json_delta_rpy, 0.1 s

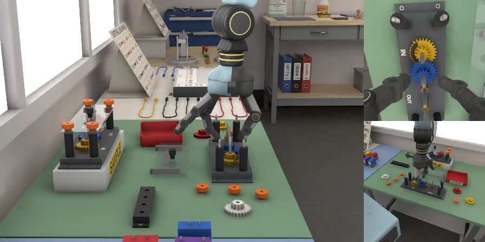R 550 101 81, 2 1 -100, 98 18 2, 43, tips 0 -34 176, 30 124 157, 0 32 178, -30 124 158. Base. Camera 284 1317 462, 29 -92 -27, -95 -30 -1

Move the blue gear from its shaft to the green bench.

{"arm": {"position": {"x": -0.5, "y": -0.1, "z": -5.4}, "rotation": {"roll": -0.5, "pitch": 0.0, "yaw": -3.3}}}
